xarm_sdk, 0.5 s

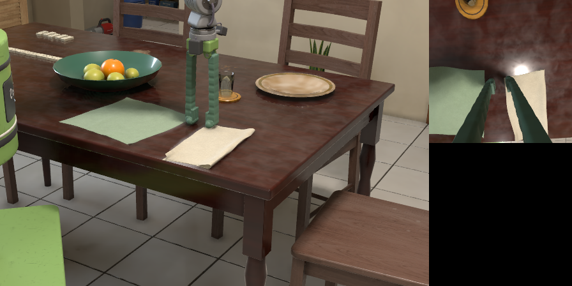R 679 154 23, 0 0 -100, 75 -66 0, 34. Camera 282 -1493 655, 24 89 -38, 97 -25 2
arm.set_servo_cartesian([679.5, 153.8, 22.7, 179.9, -0.1, 48.8])
arm.set_gripper_position(204)

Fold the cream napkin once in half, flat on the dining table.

arm.set_servo_cartesian([670.3, 139.5, 48.9, 180.1, -0.1, 48.8])
